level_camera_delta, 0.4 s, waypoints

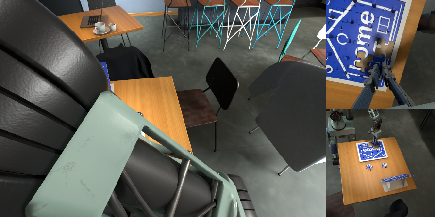R -271 600 201, 0 100 -1, 58 -1 -81, 11. Base. Camera 662, 0 76 65, 100 0 0

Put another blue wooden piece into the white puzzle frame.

R500508500500500500489 B500500500
